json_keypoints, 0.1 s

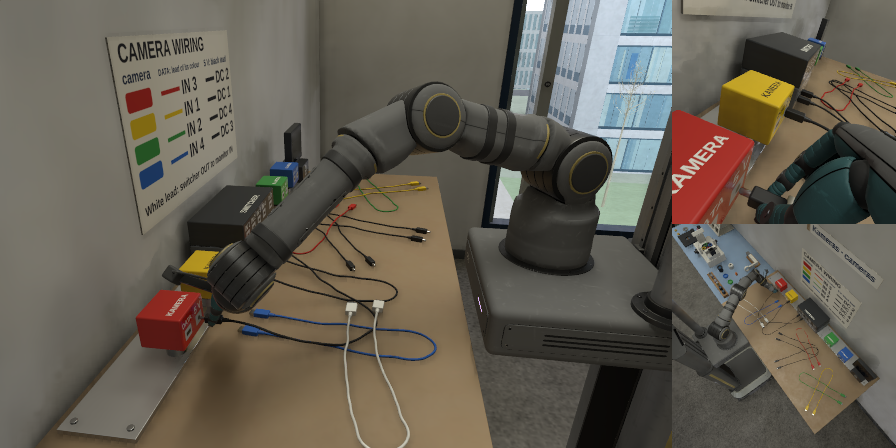R 585 168 68, 48 -8 -87, -7 -100 6, 2, tips 13 27 104, 14 47 105, 5 37 53. Base. Camera 315 737 495, 13 -90 -41, -99 -14 1
{"arm": {"points": [527.1, 177.2, 172.8, 585.6, 178.6, 67.5, 584.2, 156.6, 68.7], "thumb": [13.2, 27.3, 104.4], "index": [13.7, 46.7, 105.3], "middle": [5.5, 37.5, 53.0]}, "base": [0.0, 0.0, 0.000]}

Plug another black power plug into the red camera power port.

{"arm": {"points": [531.3, 176.7, 172.2, 589.9, 177.1, 67.0, 588.6, 157.1, 68.1], "thumb": [14.1, 40.0, 100.3], "index": [15.6, 34.1, 100.1], "middle": [5.5, 37.5, 52.9]}, "base": [-0.1, 0.0, 0.000]}
